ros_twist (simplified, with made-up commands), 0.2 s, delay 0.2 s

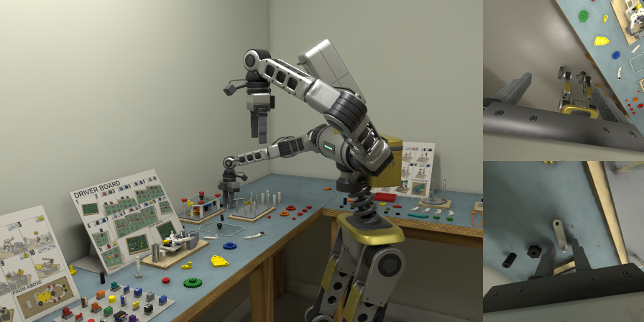R 405 -596 19, 9 6 -99, -55 84 0, 29. L 402 236 462, 0 0 -100, 0 -100 0, 110. Base. Camera 628 1458 629, -14 -97 -19, -99 15 -2

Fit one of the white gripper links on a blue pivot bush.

right_twist: {linear: {x: 0.000, y: 0.000, z: 0.002}, angular: {x: 0.00, y: 0.00, z: 0.02}}
right_gripper: {position: 0.029}
left_twist: {linear: {x: 0.000, y: 0.000, z: 0.000}, angular: {x: 0.00, y: 0.00, z: 0.00}}
left_gripper: {position: 0.110}
cmd_vel: {linear: {x: 0.000, y: 0.000}, angular: {z: 0.00}}
